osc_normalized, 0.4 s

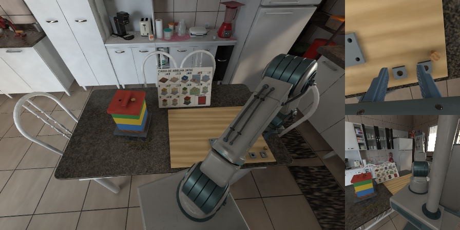R 220 -497 130, -2 1 -100, -39 -92 -1, 44. Base. Camera -4 125 837, 60 -21 -77, -33 -95 0

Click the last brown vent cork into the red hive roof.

[-0.205, -0.323, -0.245, -0.005, -0.013, 0.001, 0.21, 0.000, 0.000, 0.000]
